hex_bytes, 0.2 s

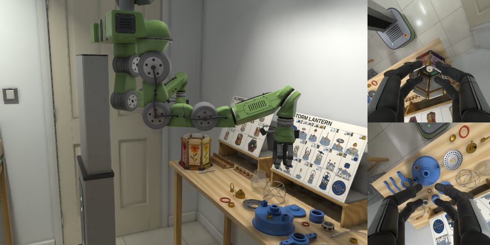R 376 380 1109, 0 100 3, 10 -3 99, 24, tips 19 -20 146, 18 20 146, -18 20 146, -18 -20 146. L -16 366 1810, -1 100 -8, 15 8 99, 24, tips 18 20 146, 18 -20 147, -18 -20 147, -18 20 147. Base. Camera 1431, 0 20 98, 100 -2 0

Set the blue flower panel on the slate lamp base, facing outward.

done
